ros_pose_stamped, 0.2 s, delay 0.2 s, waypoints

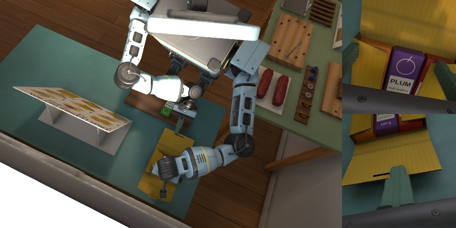R 393 148 48, 80 17 -57, 20 -98 -1, 0. L 605 218 41, 2 4 -100, 18 -98 -3, 110. Base. Camera 730 221 1069, -36 -13 -93, -54 84 9
right_pose: {position: {x: 0.3926, y: 0.1479, z: 0.0485}, orientation: {x: -0.882, y: -0.087, z: -0.460, w: 0.050}}
right_gripper: {position: 0.0000}
left_pose: {position: {x: 0.6050, y: 0.2183, z: 0.0414}, orientation: {x: -0.996, y: -0.090, z: -0.013, w: 0.017}}
left_gripper: {position: 0.1099}
base: {forward: 0.0000, left: 0.0000, turn_left: 0.000}

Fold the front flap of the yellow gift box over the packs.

right_pose: {position: {x: 0.4152, y: 0.1511, z: 0.0706}, orientation: {x: -0.882, y: -0.086, z: -0.461, w: 0.049}}
left_pose: {position: {x: 0.6036, y: 0.2189, z: 0.0329}, orientation: {x: -0.996, y: -0.087, z: -0.010, w: 0.014}}
left_gripper: {position: 0.1100}
